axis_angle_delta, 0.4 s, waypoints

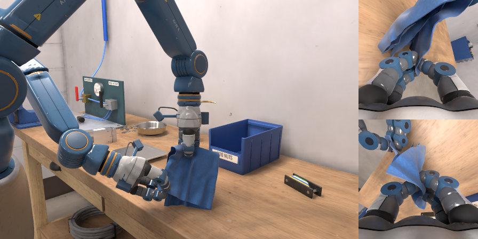R 235 -536 135, -16 1 -99, 99 0 -16, 0, tips 0 -7 111, 17 9 114, -17 9 114. L 160 -474 74, 10 -89 -45, -54 -43 72, 0, tips 0 9 112, 16 -8 115, -15 -8 114. Camera -481 -541 385, 97 4 -23, 4 -100 0

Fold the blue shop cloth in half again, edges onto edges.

right position: 3.4 0.1 -1.3; rotation: -0.22 -0.97 0.07 2.6; thumb: 0.0 0.6 -0.4; index: -0.2 -0.5 -0.3; middle: 0.2 -0.6 -0.4
left position: 2.6 -0.2 -0.5; rotation: 0.17 0.84 0.52 7.5; thumb: 0.0 -0.1 -0.1; index: 0.0 0.1 -0.1; middle: 0.0 0.0 -0.1
